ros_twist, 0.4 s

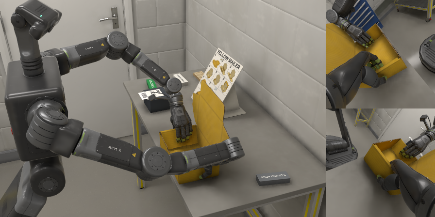R 533 -155 817, -3 4 -100, -40 92 5, 1, tips 23 54 117, 21 75 127, 3 65 126, -15 58 125, -30 93 108. L 515 94 845, 0 0 -100, 2 100 0, 31, tips 16 -24 124, 21 -70 125, 4 -71 125, -12 -71 122, -27 -68 109. Base. Camera 76 -1186 1802, 24 82 -51, 95 -30 -3

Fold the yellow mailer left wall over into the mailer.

right_twist: {linear: {x: 0.000, y: 0.001, z: 0.000}, angular: {x: 0.00, y: 0.00, z: 0.00}}
right_gripper: {position: 0.000}
right_thumb: {thumb_x: 0.000, thumb_y: 0.000, thumb_z: 0.000}
right_index: {index_x: 0.000, index_y: 0.000, index_z: 0.000}
right_middle: {middle_x: 0.000, middle_y: 0.000, middle_z: 0.000}
right_ring: {ring_x: 0.000, ring_y: 0.000, ring_z: 0.000}
right_little: {little_x: 0.000, little_y: 0.000, little_z: 0.000}
left_twist: {linear: {x: 0.000, y: 0.000, z: 0.000}, angular: {x: 0.00, y: 0.00, z: 0.00}}
left_gripper: {position: 0.011}
left_thumb: {thumb_x: 0.001, thumb_y: -0.009, thumb_z: -0.002}
left_index: {index_x: -0.001, index_y: 0.003, index_z: -0.001}
left_middle: {middle_x: 0.000, middle_y: 0.003, middle_z: -0.001}
left_ring: {ring_x: 0.000, ring_y: 0.006, ring_z: 0.000}
left_little: {little_x: 0.000, little_y: 0.003, little_z: 0.000}
cmd_vel: {linear: {x: 0.000, y: 0.000}, angular: {z: 0.000}}
